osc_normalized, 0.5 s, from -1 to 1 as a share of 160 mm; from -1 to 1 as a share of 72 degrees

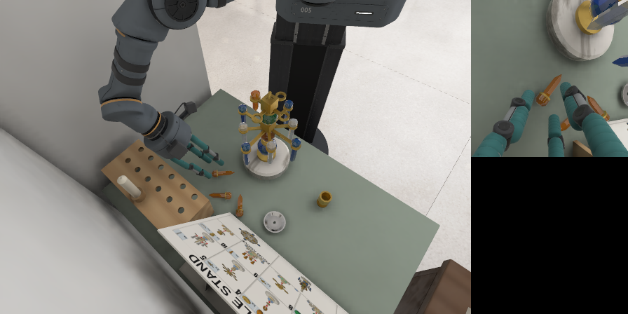R 473 -219 58, -7 48 -87, -27 83 48, 42. Base. Camera 792 -33 706, -48 -17 -86, -21 97 -7

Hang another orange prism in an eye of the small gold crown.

[0.008, 0.030, -0.124, 0.011, 0.009, 0.007, 0.34, 0.000, 0.000, 0.000]
